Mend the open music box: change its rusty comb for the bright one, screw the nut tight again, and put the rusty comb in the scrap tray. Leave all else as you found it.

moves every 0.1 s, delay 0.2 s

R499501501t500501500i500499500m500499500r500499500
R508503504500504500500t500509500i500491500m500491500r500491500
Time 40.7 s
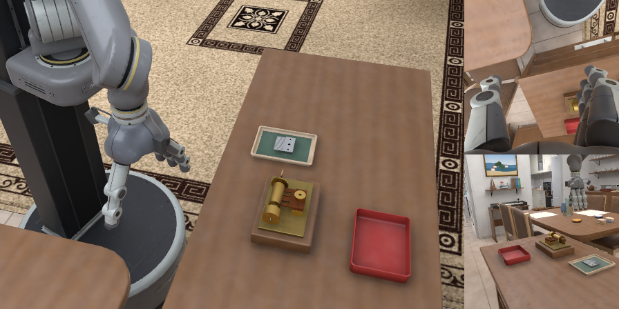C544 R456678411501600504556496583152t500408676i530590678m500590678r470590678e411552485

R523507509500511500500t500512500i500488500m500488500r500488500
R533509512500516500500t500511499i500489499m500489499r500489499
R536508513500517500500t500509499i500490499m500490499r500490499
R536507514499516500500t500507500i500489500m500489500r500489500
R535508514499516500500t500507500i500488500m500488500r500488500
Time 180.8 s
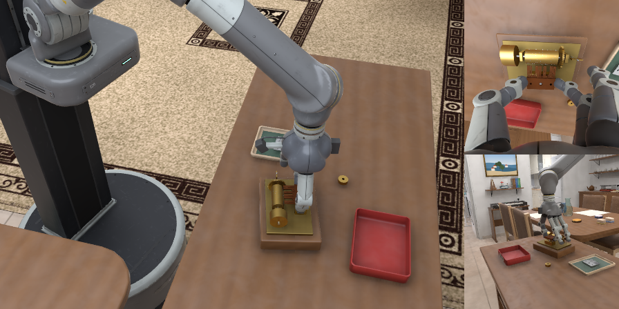C544 R536706432499600505507496600050t500461676i530595677m500534678r470606671e453584467

R498493501
R499493501
R500493502
hold
R499498501
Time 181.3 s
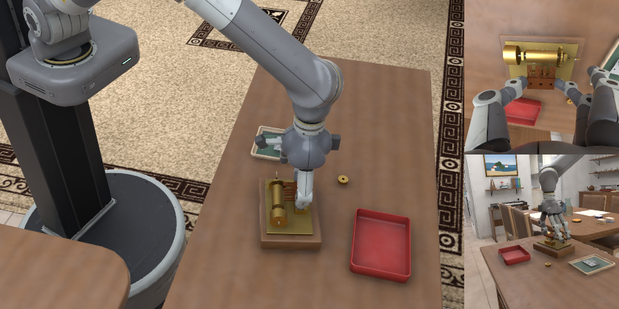C544 R536702432499600505507496600050t500461676i530595677m500534678r470606671e452582468

hold
hold
R502499499
R505499497500501499500
R509498496500502498500
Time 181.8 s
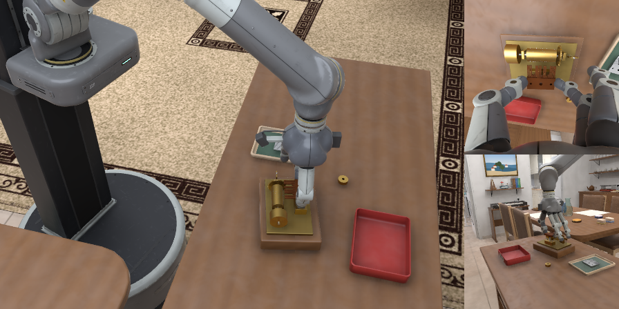C544 R536701432499600505507496600050t500461676i530595676m500534678r470606671e452582468

R514497495500503497500
R518497493501505496500
R520498490501506496500
R521500489500505495500
R522501490500505494500
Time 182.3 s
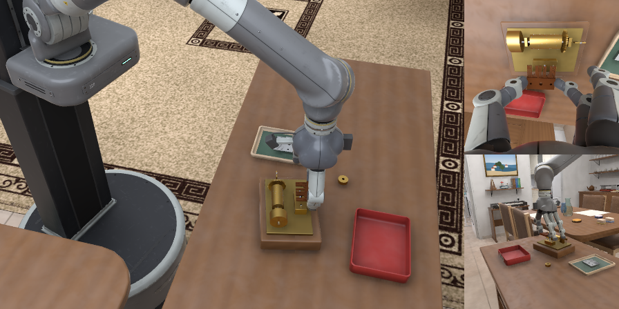C544 R543700429503600505512494599050t500461676i530595676m500534678r470606671e454586467

R522502491500506494500
R522503491499507494500
R521505491499507494500
R520506491499506494500
R519507490499505494500
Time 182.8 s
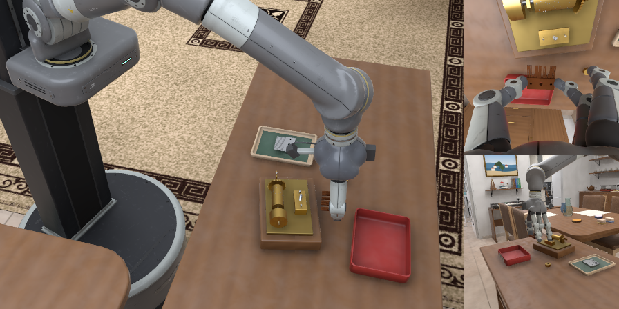C544 R557701422514599504524492597050t500461676i530595676m500534678r470606671e460596464

R519507491499505495500
R518510492499505495500
R518513492499505495500
R515515492499504496500
R512516494499503497500
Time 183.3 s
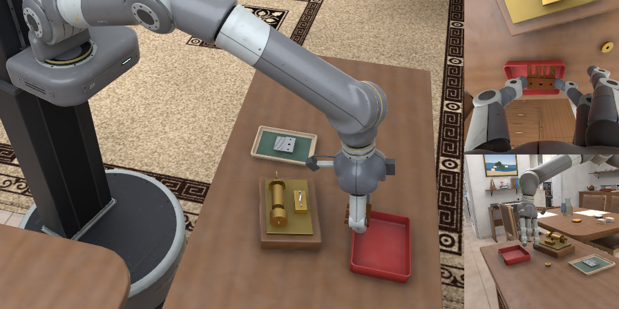C544 R568705417522597502532491594050t500461676i530595676m500534678r470606671e465605463

R508516497
R503515499
R500513500
R498510501
hold
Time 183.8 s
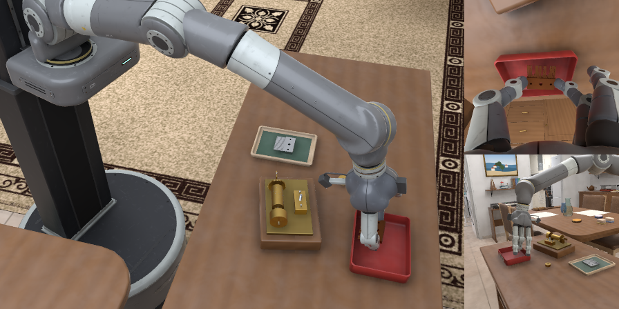C544 R575714413526597500536490593050t500461676i530595676m500534678r470606671e470617463

R497501502
hold
hold
R498503503
R498507502
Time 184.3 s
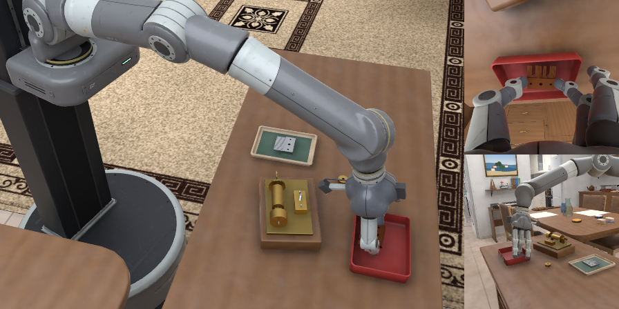C544 R576717413526596500536490593050t500461676i530595676m500534678r470606671e470619462

R498508502
R497505502
R497502502
R496502502
hold
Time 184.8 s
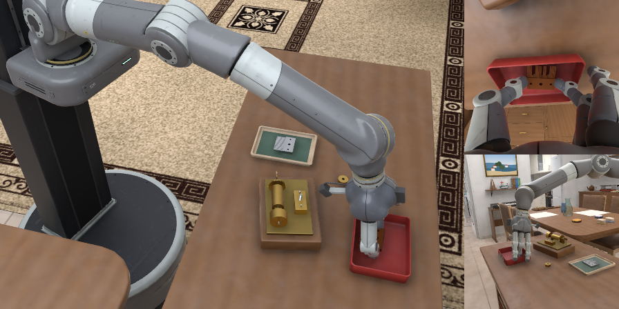C544 R576720413526596500536490593050t500461676i530595676m500534678r470606671e471621463

R497500502
hold
hold
Rt500511498m500484496r500501499
Rt500504499m500494499
Rt500499500m500501500r500501500
